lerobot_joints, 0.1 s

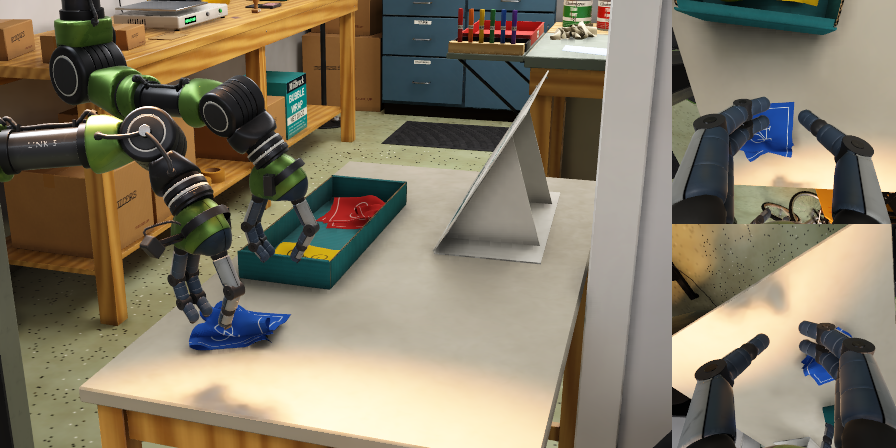R joints -18 -8 102 -29 -61 -132, 475 -141 105, 7 1 -100, -93 38 -6, 32, tips 0 -25 146, 12 24 147, -12 24 147. L joints -20 -7 101 -15 -56 -156, 469 108 97, 0 0 -100, 100 0 0, 31, tips 0 25 145, 12 -24 147, -12 -24 147. Torso joints 770. Base. Camera 1007 -1136 621, -32 89 -34, 94 33 -1
{"right_j1.pos": -18.4, "right_j2.pos": -7.9, "right_j3.pos": 102.2, "right_j4.pos": -29.2, "right_j5.pos": -61.2, "right_j6.pos": -132.3, "right_grip.pos": 26, "right_thumb_x.pos": 0.0, "right_thumb_y.pos": -25.1, "right_thumb_z.pos": 145.9, "right_index_x.pos": 11.5, "right_index_y.pos": 24.3, "right_index_z.pos": 147.0, "right_middle_x.pos": -11.5, "right_middle_y.pos": 24.1, "right_middle_z.pos": 146.7, "left_j1.pos": -19.6, "left_j2.pos": -7.0, "left_j3.pos": 100.8, "left_j4.pos": -15.2, "left_j5.pos": -56.4, "left_j6.pos": -156.0, "left_grip.pos": 25, "left_thumb_x.pos": 0.0, "left_thumb_y.pos": 24.6, "left_thumb_z.pos": 145.3, "left_index_x.pos": 11.5, "left_index_y.pos": -23.5, "left_index_z.pos": 146.8, "left_middle_x.pos": -11.5, "left_middle_y.pos": -23.5, "left_middle_z.pos": 146.9, "t1.pos": 770.4, "forward.pos": 0.0, "left.pos": 0.0, "turn_left.pos": 0.0}

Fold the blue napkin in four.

{"right_j1.pos": -17.4, "right_j2.pos": -7.2, "right_j3.pos": 101.8, "right_j4.pos": -21.1, "right_j5.pos": -58.0, "right_j6.pos": -146.6, "right_grip.pos": 26, "right_thumb_x.pos": 0.0, "right_thumb_y.pos": -25.3, "right_thumb_z.pos": 145.8, "right_index_x.pos": 11.5, "right_index_y.pos": 25.2, "right_index_z.pos": 147.0, "right_middle_x.pos": -11.5, "right_middle_y.pos": 24.3, "right_middle_z.pos": 146.7, "left_j1.pos": -19.6, "left_j2.pos": -7.0, "left_j3.pos": 100.8, "left_j4.pos": -15.2, "left_j5.pos": -56.4, "left_j6.pos": -156.0, "left_grip.pos": 25, "left_thumb_x.pos": 0.0, "left_thumb_y.pos": 24.6, "left_thumb_z.pos": 145.4, "left_index_x.pos": 11.5, "left_index_y.pos": -23.5, "left_index_z.pos": 146.8, "left_middle_x.pos": -11.5, "left_middle_y.pos": -23.4, "left_middle_z.pos": 147.1, "t1.pos": 770.4, "forward.pos": 0.0, "left.pos": -0.2, "turn_left.pos": 0.0}
